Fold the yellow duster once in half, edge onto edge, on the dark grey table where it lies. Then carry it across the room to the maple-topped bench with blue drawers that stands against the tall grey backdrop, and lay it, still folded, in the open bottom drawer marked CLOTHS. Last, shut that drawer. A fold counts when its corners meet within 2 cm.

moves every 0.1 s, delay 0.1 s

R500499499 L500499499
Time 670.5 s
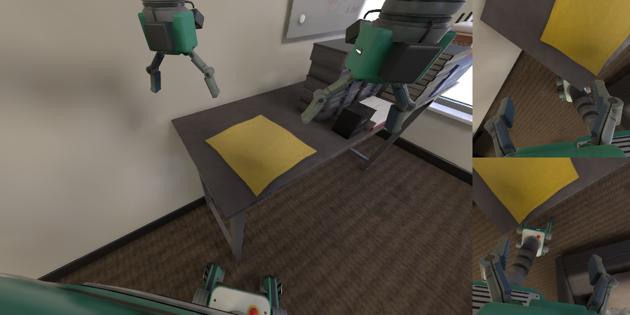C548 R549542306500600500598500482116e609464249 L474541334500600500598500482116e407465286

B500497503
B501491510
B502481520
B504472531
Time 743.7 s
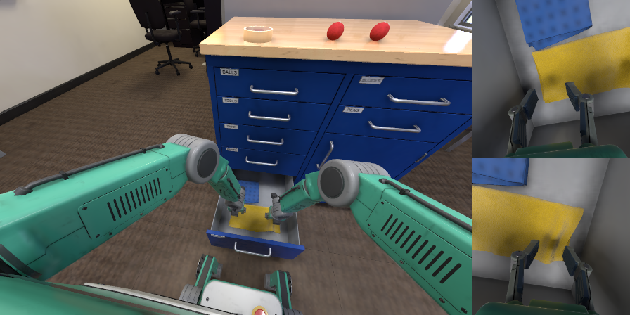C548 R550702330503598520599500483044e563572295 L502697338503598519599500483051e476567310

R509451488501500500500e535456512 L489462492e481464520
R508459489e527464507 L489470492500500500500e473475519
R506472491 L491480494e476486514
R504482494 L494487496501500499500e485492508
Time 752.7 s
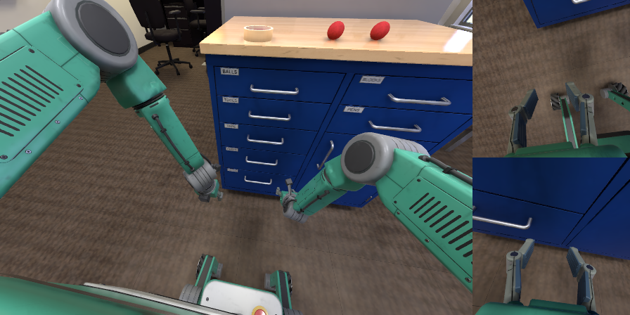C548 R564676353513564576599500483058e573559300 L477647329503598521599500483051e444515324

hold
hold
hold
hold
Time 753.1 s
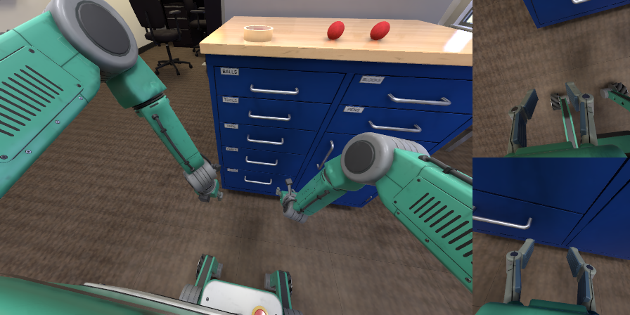C548 R564676353513564576599500483058e573559300 L477647329503598521599500483051e444515324

hold
hold
hold
hold
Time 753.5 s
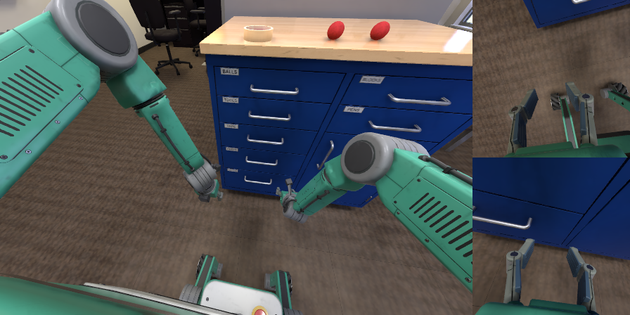C548 R564676353513564576599500483058e573559300 L477647329503598521599500483051e444515324

done
